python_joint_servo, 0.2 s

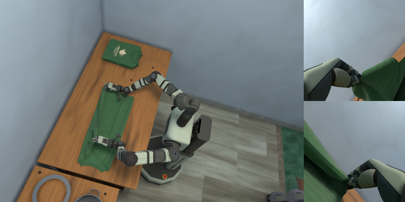R joints 88 40 44 77 -32 39 -75, 709 -273 60, 73 -1 -68, 68 1 73, 0, tips 11 32 105, 19 43 106, 2 42 106, -11 38 103. L joints 120 26 10 114 -41 68 -63, 609 207 140, 74 1 -68, -68 0 -74, 0, tips 9 -36 104, 18 -39 105, 2 -44 106, -11 -38 103. Torso joints 683. Base. Camera 324 636 1693, -2 -49 -87, -96 -24 16
right.servo_j([1.538, 0.698, 0.761, 1.337, -0.562, 0.686, -1.310])
right.gripper.move(0.000)
right.move_thumb(0.011, 0.032, 0.105)
right.move_index(0.019, 0.043, 0.106)
right.move_middle(0.002, 0.042, 0.106)
right.move_ring(-0.011, 0.038, 0.103)
left.servo_j([2.096, 0.460, 0.179, 1.991, -0.713, 1.191, -1.105])
left.gripper.move(0.000)
left.move_thumb(0.009, -0.036, 0.104)
left.move_index(0.018, -0.039, 0.105)
left.move_middle(0.002, -0.044, 0.106)
left.move_ring(-0.011, -0.038, 0.103)
torso.move(0.683)
base.move(0.000, 0.000, 0.000)

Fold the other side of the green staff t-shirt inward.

right.servo_j([1.543, 0.707, 0.753, 1.361, -0.576, 0.697, -1.322])
right.move_thumb(0.019, 0.077, 0.077)
right.move_index(0.014, 0.016, 0.090)
right.move_middle(0.005, 0.028, 0.098)
left.servo_j([2.086, 0.441, 0.149, 1.991, -0.754, 1.199, -1.110])
left.move_thumb(0.019, -0.076, 0.076)
left.move_index(0.015, -0.015, 0.090)
left.move_middle(0.005, -0.027, 0.097)
left.move_ring(-0.011, -0.039, 0.103)
